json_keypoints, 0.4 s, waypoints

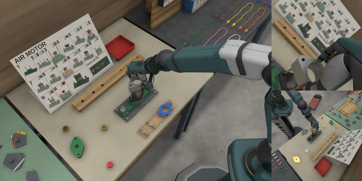R 491 -367 179, 1 -6 -100, 78 -63 5, 34, tips 13 13 125, 14 79 125, 6 45 63. Base. Camera 514 238 964, -2 -58 -82, -100 3 0
{"arm": {"points": [489.6, -359.9, 298.6, 470.5, -350.3, 177.5, 512.1, -383.9, 180.1], "thumb": [13.2, 13.4, 124.5], "index": [13.8, 79.1, 125.4], "middle": [6.2, 44.8, 63.1]}, "base": [0.0, 0.0, 0.000]}

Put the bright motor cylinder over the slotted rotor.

{"arm": {"points": [488.5, -359.6, 292.7, 475.2, -354.7, 172.0, 504.9, -378.7, 173.8], "thumb": [15.7, 40.3, 119.5], "index": [17.6, 52.1, 119.5], "middle": [6.2, 44.3, 63.7]}}
